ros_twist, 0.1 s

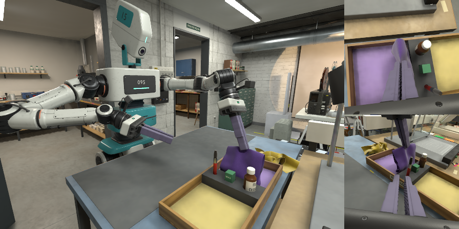R 480 -124 152, 76 55 -34, 59 -81 0, 11. L 695 24 139, 41 -14 -90, 0 -99 15, 3. Base. Camera 892 -532 364, -68 70 -20, 72 70 -1

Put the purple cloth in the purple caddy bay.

right_twist: {linear: {x: 0.000, y: 0.000, z: 0.000}, angular: {x: 0.00, y: 0.00, z: 0.00}}
right_gripper: {position: 0.011}
left_twist: {linear: {x: 0.000, y: 0.033, z: -0.017}, angular: {x: -0.07, y: 0.00, z: 0.00}}
left_gripper: {position: 0.004}
cmd_vel: {linear: {x: 0.000, y: 0.000}, angular: {z: 0.00}}
